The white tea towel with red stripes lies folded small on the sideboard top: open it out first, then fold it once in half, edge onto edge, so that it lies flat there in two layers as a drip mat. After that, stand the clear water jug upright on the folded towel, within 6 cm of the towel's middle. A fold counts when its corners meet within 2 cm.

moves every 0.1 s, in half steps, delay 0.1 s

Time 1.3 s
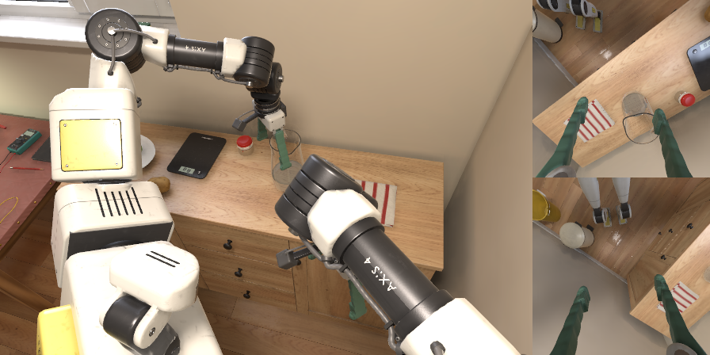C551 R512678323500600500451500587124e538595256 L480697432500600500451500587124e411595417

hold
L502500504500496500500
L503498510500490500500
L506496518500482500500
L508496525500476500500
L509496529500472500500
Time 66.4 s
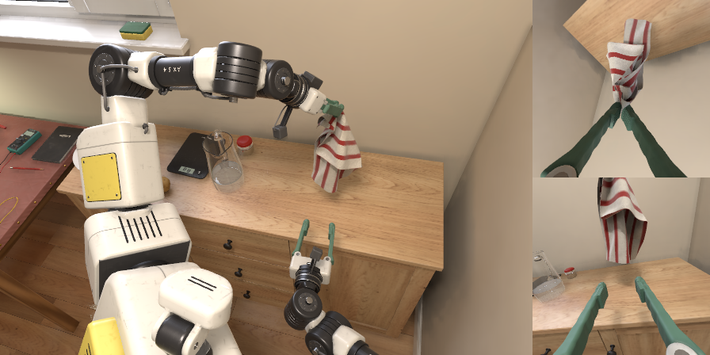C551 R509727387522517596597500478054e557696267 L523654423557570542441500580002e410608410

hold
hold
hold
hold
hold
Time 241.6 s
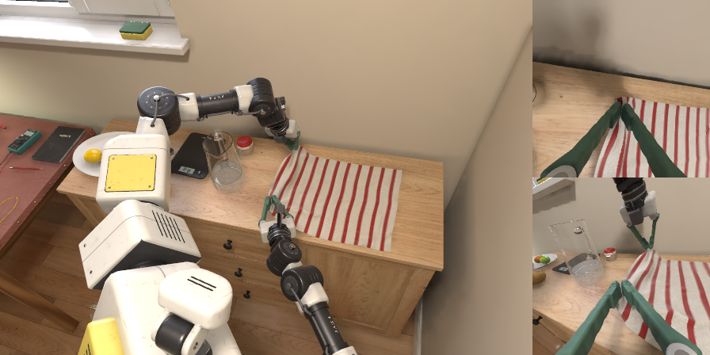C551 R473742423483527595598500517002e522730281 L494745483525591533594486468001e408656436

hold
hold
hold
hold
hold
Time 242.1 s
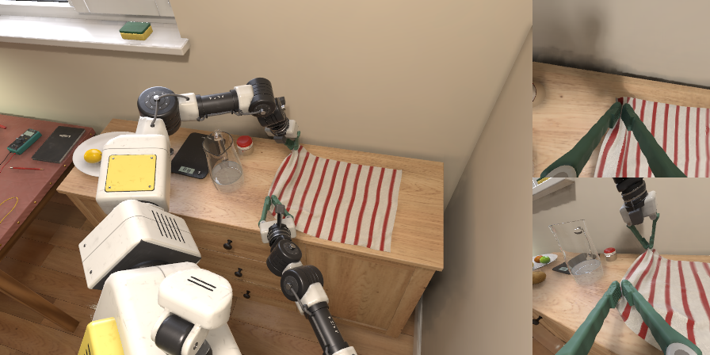C551 R473742423483527595598500517002e522730281 L494745483525591533594486468001e408656436

hold
hold
hold
hold
hold
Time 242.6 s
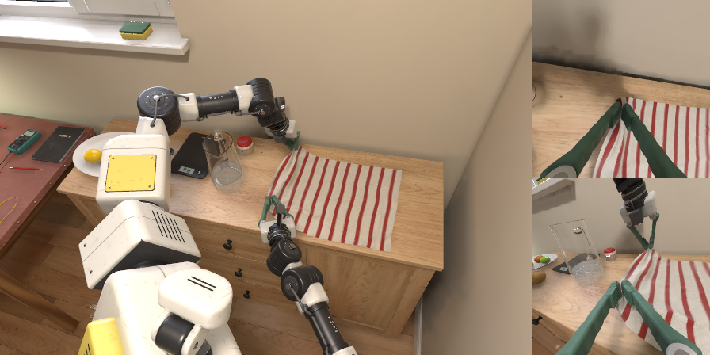C551 R473742423483527595598500517002e522730281 L494745483525591533594486468001e407656436

hold
hold
hold
hold
hold
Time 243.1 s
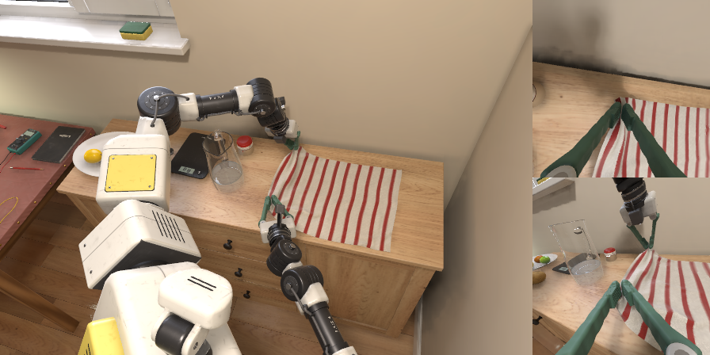C551 R473742423483527595598500517002e522730281 L494745483525591533594486468001e408656436

R504480502502500502500 L506480499498500496500
R510458501504502502500 L512458497497500490500
R516438499506504501500 L518438496497500486500
R520424496506504501500 L522426496494500482500
R522414494508504499500 L524416496494500480500
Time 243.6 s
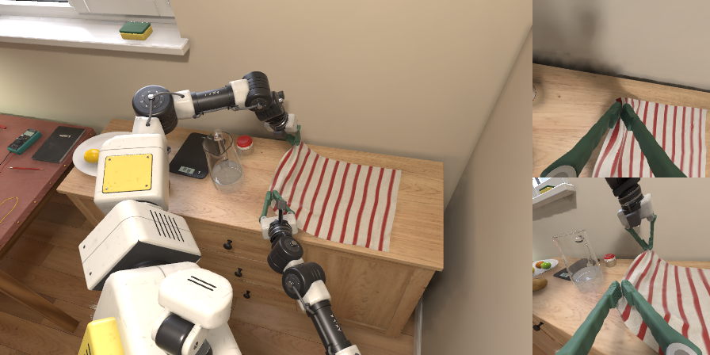C551 R475734423485524596599500516002e524728281 L497737483531590531593479468001e405654436

R521412490508504499500e518484500 L524410496494500480500
R519410490510504501500 L522406494494500480500
R520408494510504501500 L522406494494500478500
R522406494508506501500 L525408492494500478500e486494497
R523408492508506501500 L525408492494500480500
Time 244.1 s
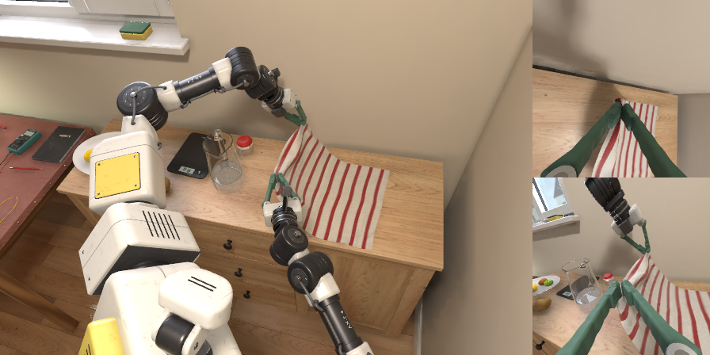C551 R481709421488516598599499512002e529722282 L503711481547584526587460470001e398650434

R525408492510504501500 L526410494494500480500
R528408493510504501500 L530406495494502478500
R526408494508504501500 L526410494494502478500
R525410492508504501500e507472509 L521414492494500480500
R521418492508504501500 L519424492494500482500
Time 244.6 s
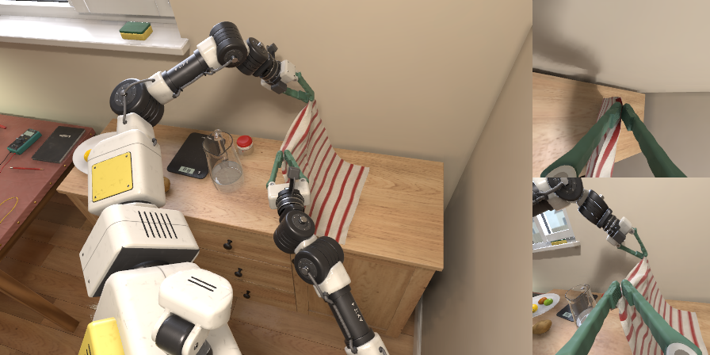C551 R488683419492509599600500508002e534713284 L510686479563575521577443472001e397646433

R516430495508504501500 L518432494497500484500
R512438497508504501500 L514438497497500486500
R510444499506504499500e511464507 L512442497497500488500
R510448499506502499500e518452504 L510448497497500492500
R508458499e514462503 L510458497499500492500
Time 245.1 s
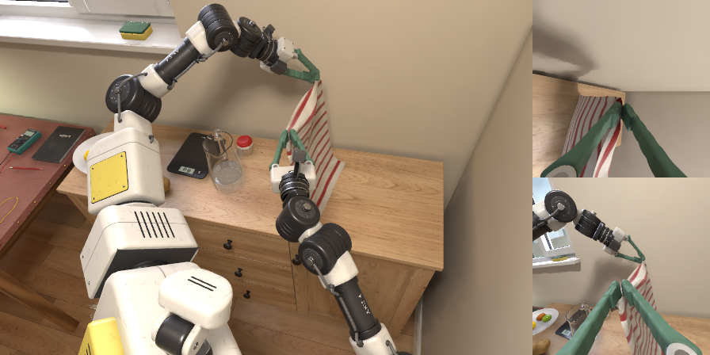C551 R492664418496502600600500504002e535705286 L514667478573566519569432475001e397642431

R506476499502500500500e506482501 L506476499
hold
L500500502
hold
hold
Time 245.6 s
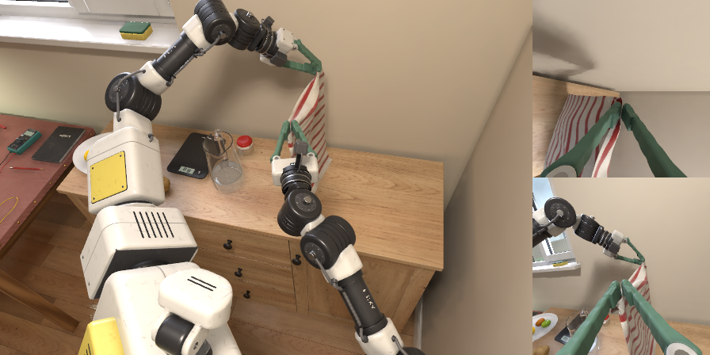C551 R494658418496500600600500504002e537700286 L515661478575563519566429475001e397640431

hold
hold
hold
hold
hold
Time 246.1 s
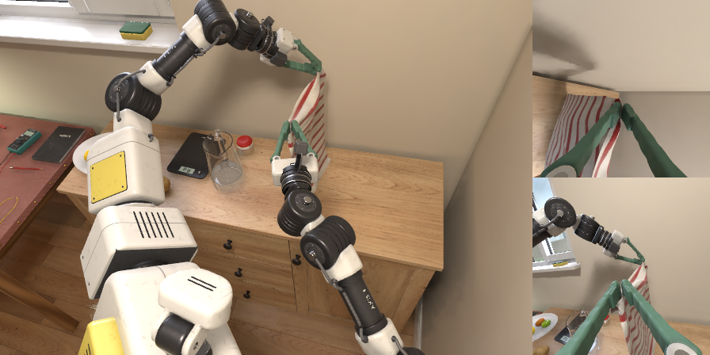C551 R494658417496500600600500504002e537700286 L515661478575563519566429475001e397640431

hold
hold
hold
hold
R500500500 L500500500
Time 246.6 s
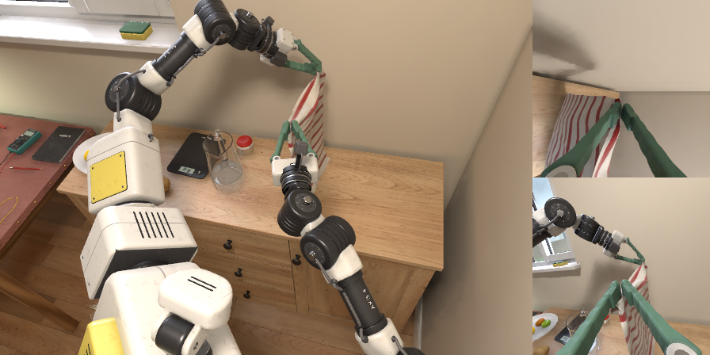C551 R494658417496500600600500504002e537700286 L515661477575563519566429475001e397640431

hold
hold
hold
hold
hold
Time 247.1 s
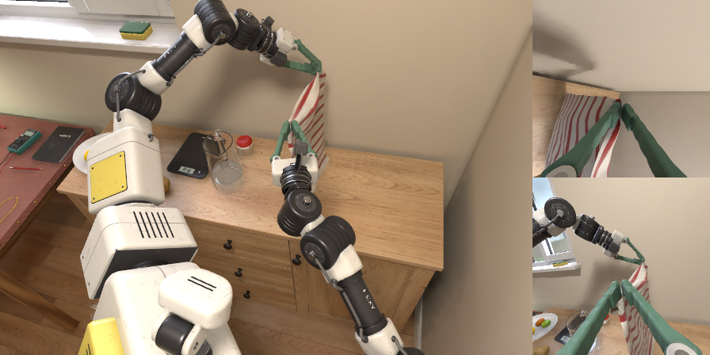C551 R494658417496500600600500504002e537700286 L515661477575563518566429475001e397640431

hold
hold
hold
hold
hold
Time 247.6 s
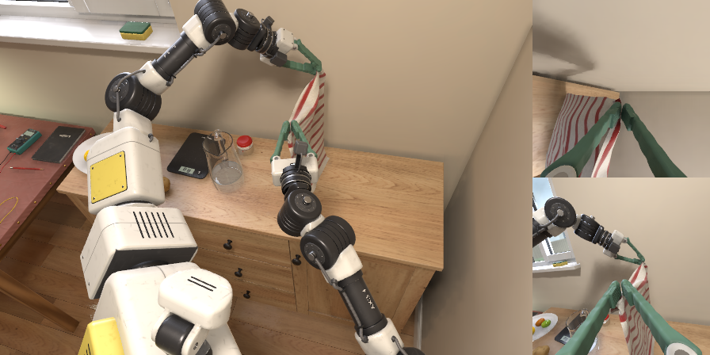C551 R494658417496500600600500504002e537700286 L515661477575564519566429475001e397640431

hold
hold
hold
hold
hold
hold
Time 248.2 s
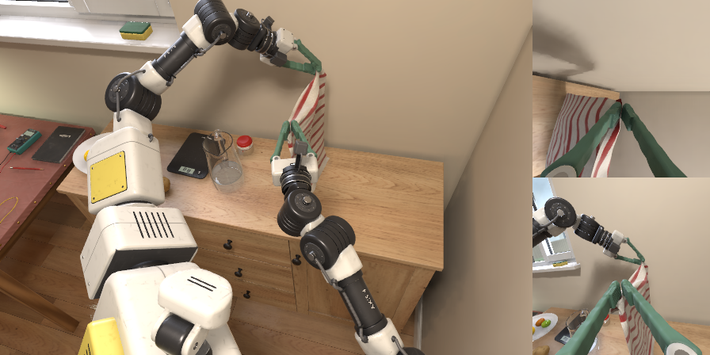C551 R494658417496500600600500504002e537700286 L515661477575564519566429475001e397640431

hold
hold
hold
hold
hold
hold
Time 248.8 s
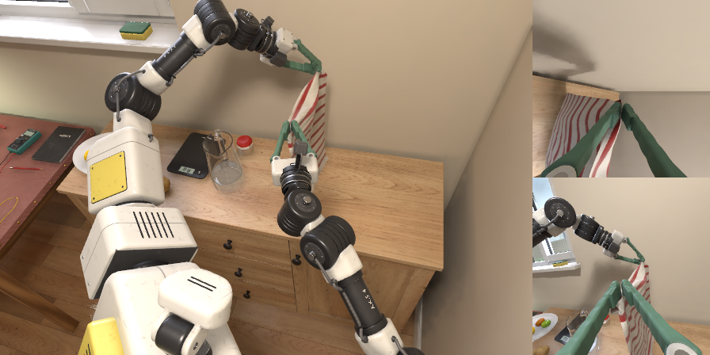C551 R494658417496500600600500504002e537700286 L515661477575563519566429475001e397640431

hold
hold
hold
hold
hold
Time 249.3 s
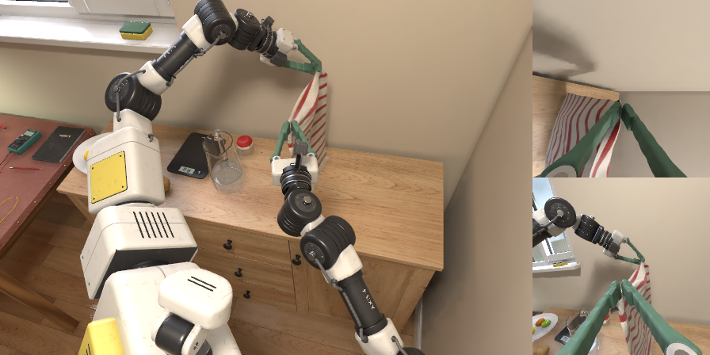C551 R494658417496500600600500504002e537700286 L515661477575563519566429475001e397640431

hold
hold
hold
hold
hold
hold
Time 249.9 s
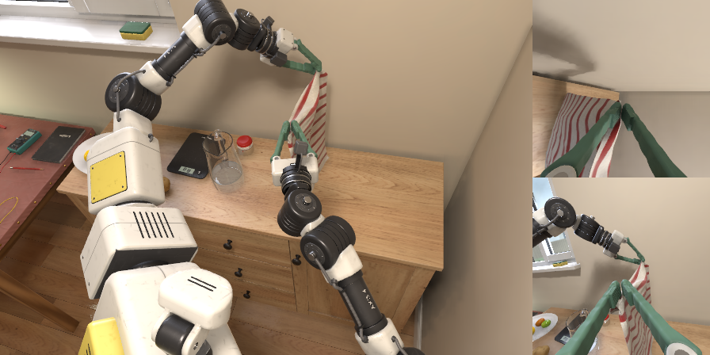C551 R494658417496500600600500504002e537700286 L515661477575563519566429475001e397640431

hold
hold
hold
hold
hold
hold
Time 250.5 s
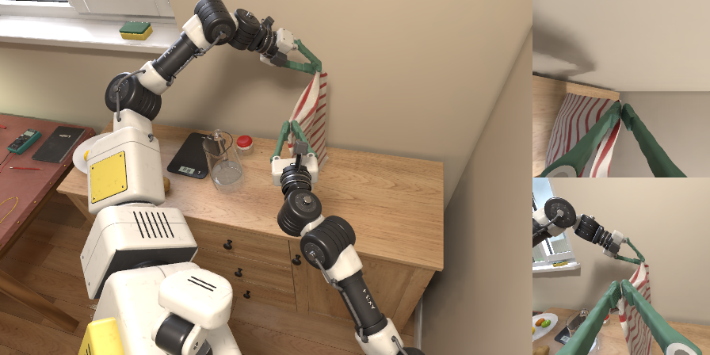C551 R494658417496500600600500504002e537700286 L515661477575563519566429475001e397640431

hold
hold
hold
hold
hold
hold
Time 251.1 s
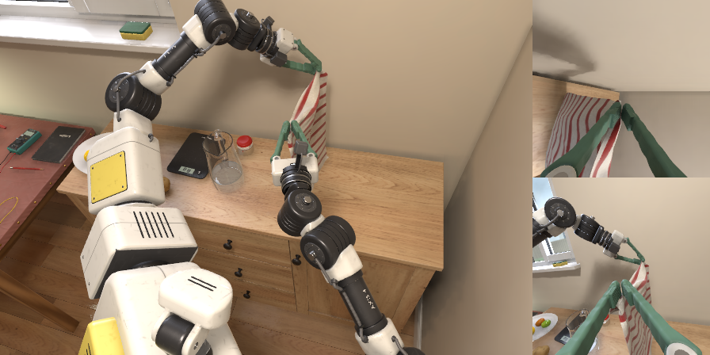C551 R494658417496500600600500504002e537700286 L515661477575564518566429475002e397640431

hold
hold
hold
hold
hold
hold
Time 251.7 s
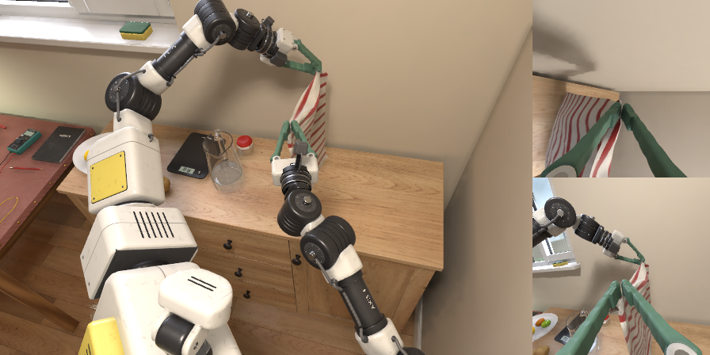C551 R494658417496500600600500504002e537700286 L515661477575564519566429475002e397640431

hold
hold
hold
hold
hold
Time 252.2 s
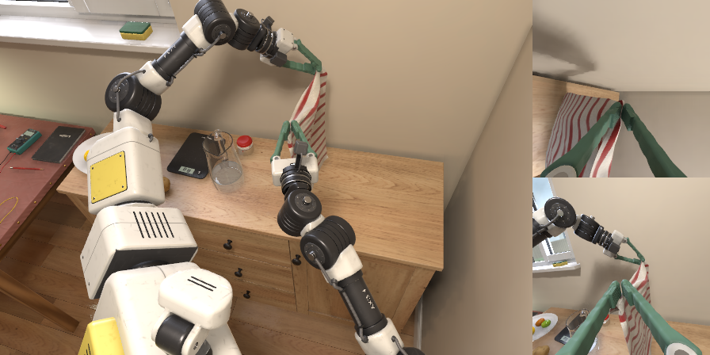C551 R494658417496500600600500504002e537700286 L515661477575564518566429475002e397640431

hold
hold
hold
hold
hold
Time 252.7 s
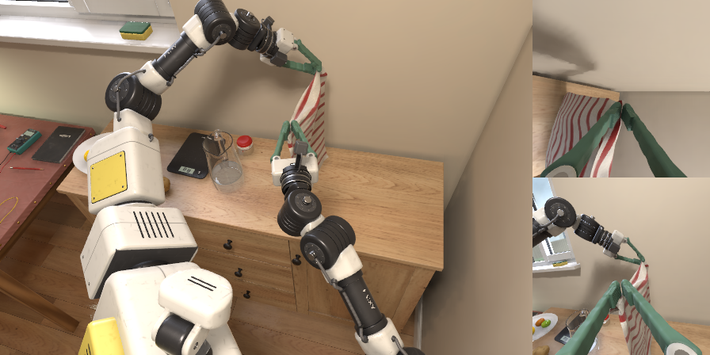C551 R494658417496500600600500504002e537700286 L515661477575564519566429475002e397640431

Re506490497
Re518470494
R500500500e525456492
Re525452490
Re523450490
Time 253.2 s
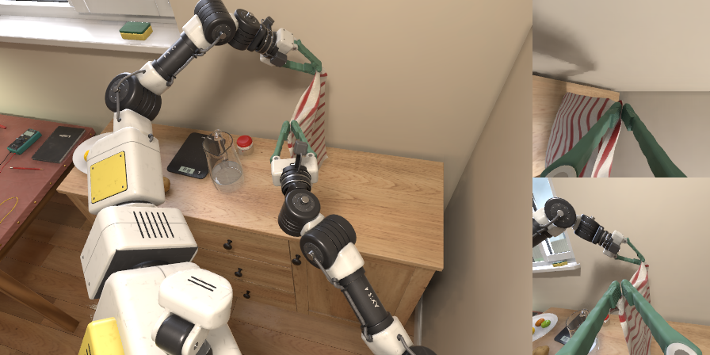C551 R494658418496500600600500504002e541695285 L515661478575564519566429475002e397640431

Re521448490
Re521448488
Re515446491
R500496500e509454493 L500494500
R500486498e506470495 L498484500
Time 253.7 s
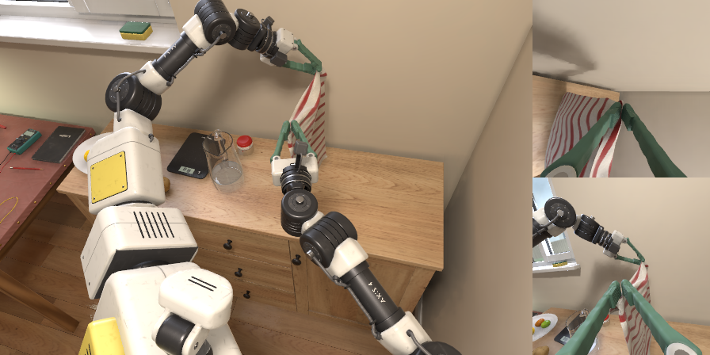C551 R494658418496500600600500504002e546681283 L515661477575564519566429475002e397640431

R500480498500498500500 L498476500498500498500
R500478498 L498474500
R500482500498498500500 L500480500500500498500
R500490500
L500498500
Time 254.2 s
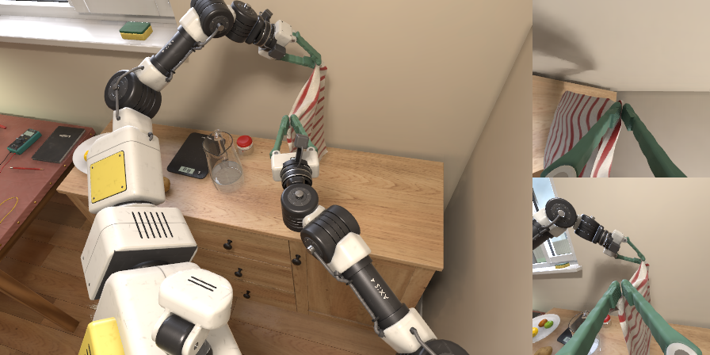C551 R494653417495500600600500505002e547675282 L515656477576563518565428476002e398637430

hold
hold
hold
hold
hold
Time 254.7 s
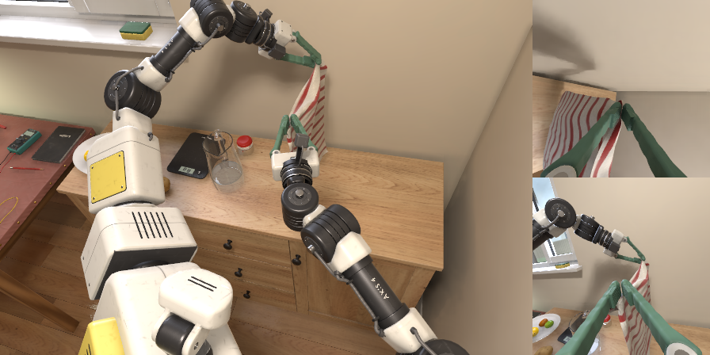C551 R493653417495500600600500505002e547675282 L515656477576562518565428476002e398637430

hold
hold
hold
hold
R498500500502500500500
hold
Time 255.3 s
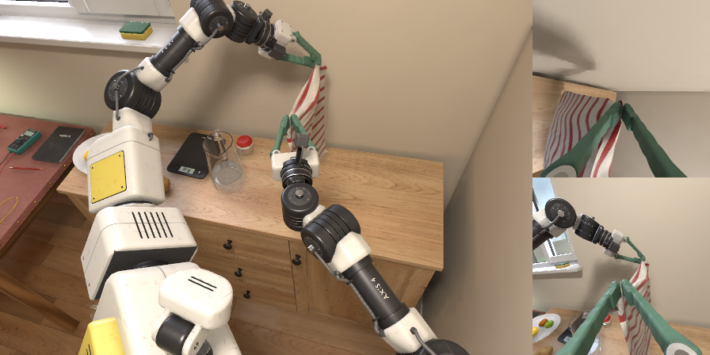C551 R494653417495500600600500505002e547675282 L515656477576562518565428476002e398637430

hold
hold
hold
hold
hold
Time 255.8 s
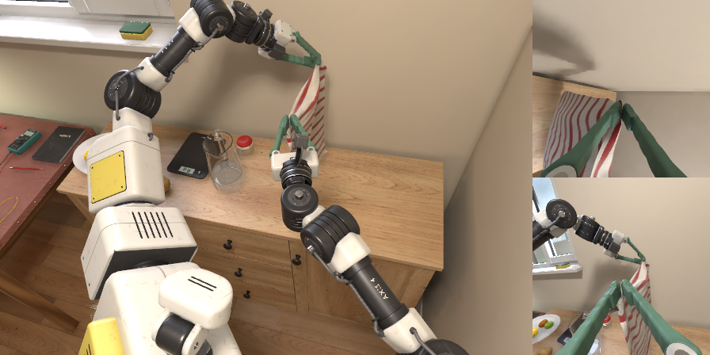C551 R493653417495499600600500505002e547675282 L515656477576562518565428476002e398637430

hold
hold
hold
hold
hold
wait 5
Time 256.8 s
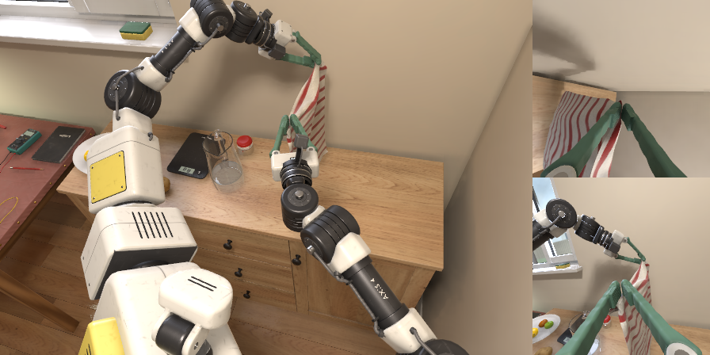C551 R493653417495499600600500505002e547675282 L515656477576562518565428476002e398637430

hold
hold
hold
hold
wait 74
R508518499 L506520499e503516508
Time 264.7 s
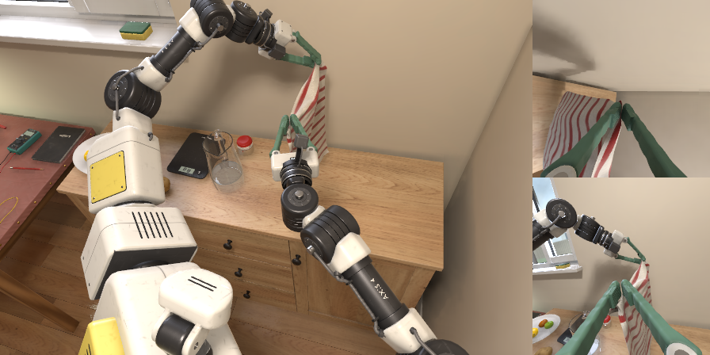C551 R493653417495499600600500505002e547675282 L515656477576562518565428476002e398637430

R516536497500502500500 L514538497
R530538493498504500500 L528540493
R543530488498504500500 L539532486
R555524483498504500500 L549522482
R563522482498506500500 L555520481
